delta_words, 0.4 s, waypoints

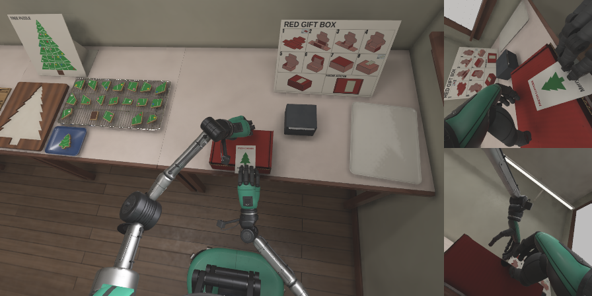R -24 867 258, 2 34 94, -1 -94 34, 19, tips 15 28 125, 21 62 126, 4 62 125, -13 62 121, -28 64 109. L -44 856 402, -20 93 30, -96 -13 -25, 69, tips 15 -5 124, 21 -88 126, 4 -89 125, -12 -90 122, -28 -91 109. Base. Camera 1764, -11 92 38, 99 12 0

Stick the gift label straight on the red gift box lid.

R down 25 tipnear 3 ccw 2 tipleft 1 close 2t500502499i500500500m500500500r500499500l500499500 L left 1 down 1 away 1 tipaway 1 open 1t500500500i499499500m500500500r500500500l500500500 B500500500
